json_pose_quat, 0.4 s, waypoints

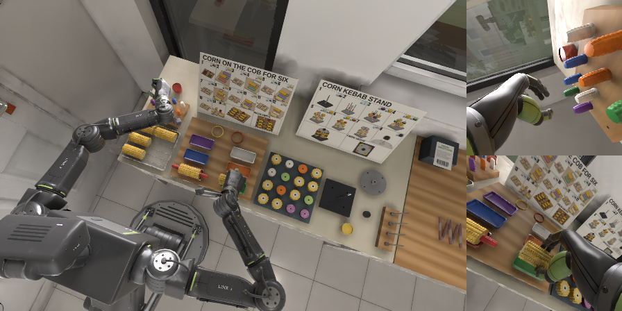R 394 -304 115, 2 3 -100, 100 2 2, 40, tips 15 20 124, 23 74 126, 6 74 125, -10 42 56, -22 42 51. L 680 180 120, 14 88 -46, -99 16 0, 27, tips 15 -26 124, 24 -67 125, 6 -68 125, -10 -40 66, -21 -39 59. Base. Camera 238 -374 1159, 25 9 -96, 34 -94 0
{"right": {"position": [0.394, -0.304, 0.115], "rotation": [0.002, -0.698, -0.715, -0.018], "gripper": 0.040, "thumb": [0.015, 0.020, 0.124], "index": [0.023, 0.074, 0.126], "middle": [0.006, 0.074, 0.125], "ring": [-0.010, 0.042, 0.056], "little": [-0.022, 0.042, 0.051]}, "left": {"position": [0.680, 0.180, 0.120], "rotation": [0.395, -0.555, 0.650, 0.337], "gripper": 0.027, "thumb": [0.015, -0.026, 0.124], "index": [0.024, -0.067, 0.125], "middle": [0.006, -0.068, 0.125], "ring": [-0.010, -0.040, 0.066], "little": [-0.021, -0.039, 0.059]}, "base": [0.000, 0.000, 0.000]}

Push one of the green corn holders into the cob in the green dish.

{"right": {"position": [0.392, -0.319, 0.112], "rotation": [0.003, -0.699, -0.715, -0.013], "gripper": 0.025, "thumb": [0.017, 0.043, 0.118], "index": [0.022, 0.063, 0.123], "middle": [0.006, 0.064, 0.122], "ring": [-0.010, 0.041, 0.057], "little": [-0.021, 0.041, 0.051]}, "left": {"position": [0.681, 0.180, 0.119], "rotation": [0.394, -0.556, 0.650, 0.336], "thumb": [0.015, -0.025, 0.124]}}
